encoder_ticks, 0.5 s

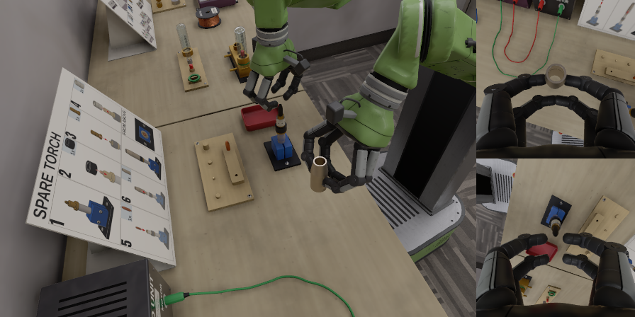R joints -19 5 80 28 119 149 125, 539 -40 168, 1 -1 -100, 97 22 0, 20, tips 18 -18 131, 18 18 130, -18 18 130, -18 -18 130. L joints 1 -22 79 66 144 109 -125, 596 206 195, 56 1 -83, 2 -100 -1, 20, tips 18 17 131, 18 -19 131, -18 -5 131, -18 5 131. Torso joints 744. Base. Camera 828 455 640, -22 -62 -75, -88 46 -12
1830,2110,2953,2370,3399,3739,3474,20,18,-18,131,18,18,130,-18,18,130,-18,-18,130,2055,1802,2952,2799,3690,3290,626,20,18,17,131,18,-19,131,-18,-5,131,-18,5,131,744,0,0,2048

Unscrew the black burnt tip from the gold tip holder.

1831,2097,2898,2421,3434,3700,3507,20,18,-19,130,18,18,130,-18,18,130,-18,-18,130,2054,1802,2952,2800,3690,3290,626,5,18,9,127,18,-7,125,-18,7,124,-18,-7,124,744,0,0,2048
